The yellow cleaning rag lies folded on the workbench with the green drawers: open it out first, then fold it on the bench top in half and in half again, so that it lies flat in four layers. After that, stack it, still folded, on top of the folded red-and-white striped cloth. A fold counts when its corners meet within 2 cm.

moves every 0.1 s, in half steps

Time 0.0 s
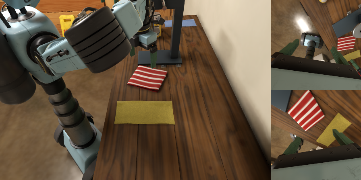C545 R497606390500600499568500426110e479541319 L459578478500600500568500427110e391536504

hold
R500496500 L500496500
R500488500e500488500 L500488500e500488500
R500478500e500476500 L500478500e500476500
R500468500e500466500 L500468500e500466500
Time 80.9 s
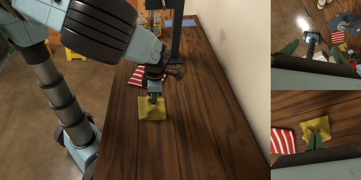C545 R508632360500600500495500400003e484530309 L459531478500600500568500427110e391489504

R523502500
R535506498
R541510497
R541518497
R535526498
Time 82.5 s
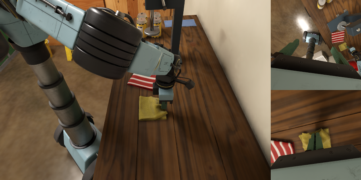C545 R517640358500600500495500400003e485539311 L459531478500600500568500427110e391489504

R490502493
hold
hold
hold
R502492508500498500500
R505484517500496500500
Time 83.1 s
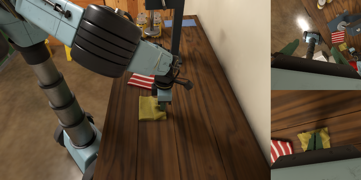C545 R517640357500600500495500400003e485537310 L459531478500600500568500427110e391489504

R506482529500496500500
R506488536500496500500
R501506525
R496520507
R496526493
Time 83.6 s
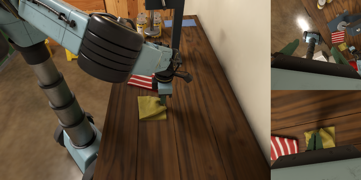C545 R517639364500600500498500400003e485542312 L459531478500600500568500427110e391489504

R496528485
R495524483
R496516487500500500515
R498508492
R499504496
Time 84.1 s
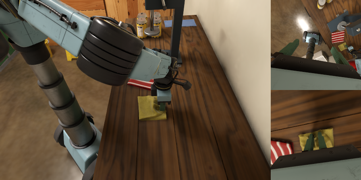C545 R516644360500600500498500400018e485543312 L459531478500600500568500427110e391489504

hold
R500502500500500500516
hold
hold
hold
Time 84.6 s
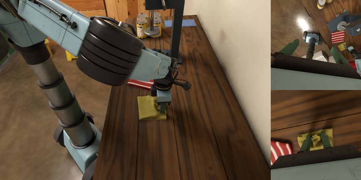C545 R516645360500600500498500400034e485543312 L459531478500600500568500427110e391489504

R500502500500500500518
hold
R500500500
hold
R500500500500500500518
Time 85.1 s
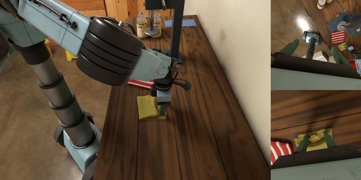C545 R516644360500600500498500400052e485543312 L459531478500600500568500427110e391489504

hold
hold
hold
R502502499500500500518
hold
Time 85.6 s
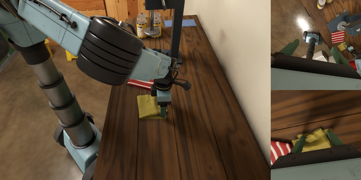C545 R516644360500600500498500400084e485543312 L459531478500600500568500427110e391489504

hold
hold
R500500500498500501516
hold
hold
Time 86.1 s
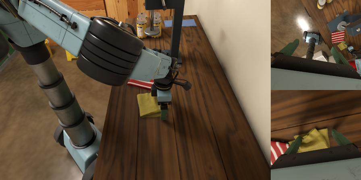C545 R516644360500600500498500400104e485543312 L459531478500600500568500427110e391489504

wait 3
R500498500
R500482500
R500462500500496500490
R500456500500476500500
R498460501500456500483
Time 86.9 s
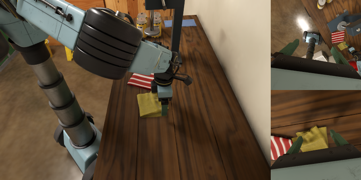C545 R516638360500600500506500400094e485538311 L459531478500600500568500427110e391489504

R498470501500440500500
R498480501500430500486
R496490501500424500500
R496498501500424500486
R498502499500424500500
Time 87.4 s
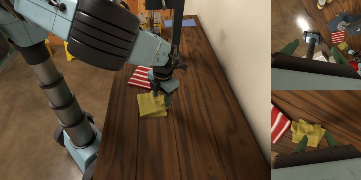C545 R515633360500600500566500425053e484534310 L459531478500600500568500427110e391489504

R498504499500424500486
R496504501500424500500
R496502501500428500491
R498502501500438500500
R498502501500452500500
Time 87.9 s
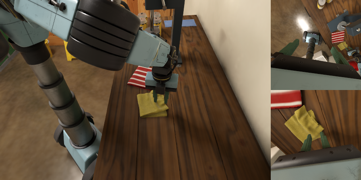C545 R514634360500600500599500483030e484534310 L459531478500600500568500427110e391489504

R500502500500474500500
R500500500500492500500
hold
hold
R494506485500506500511
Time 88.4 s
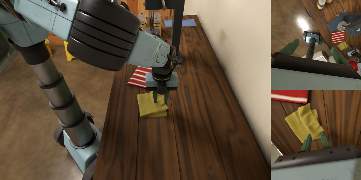C545 R514634360500600500600500495030e484534310 L459531478500600500568500427110e391489504

R485512471499510502526
R478520460499512504500
R476528459501514504500
R485534475501510502500
R493536491
